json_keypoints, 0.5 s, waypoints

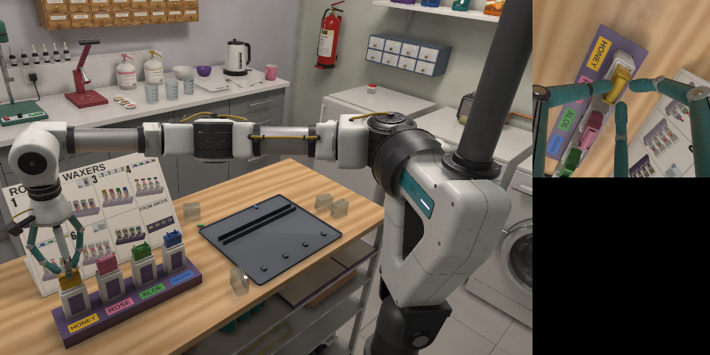R 734 -189 169, 0 -1 -100, 52 -86 1, 23, tips 0 -19 200, 16 9 199, -15 9 199. Base. Camera 395 517 811, -13 -86 -49, -99 11 6
{"arm": {"points": [734.5, -188.0, 289.1, 723.0, -170.6, 169.0, 745.2, -207.6, 169.3], "thumb": [0.0, -18.6, 199.5], "index": [15.6, 8.7, 199.2], "middle": [-15.2, 8.7, 199.4]}, "base": [0.0, 0.0, 0.000]}

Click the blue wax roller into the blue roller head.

{"arm": {"points": [727.2, -191.7, 314.0, 714.6, -172.1, 193.9, 738.3, -213.3, 194.1], "thumb": [0.0, -20.4, 199.6], "index": [17.9, 10.0, 199.6], "middle": [-17.4, 10.0, 199.8]}, "base": [-0.1, -0.2, 0.000]}
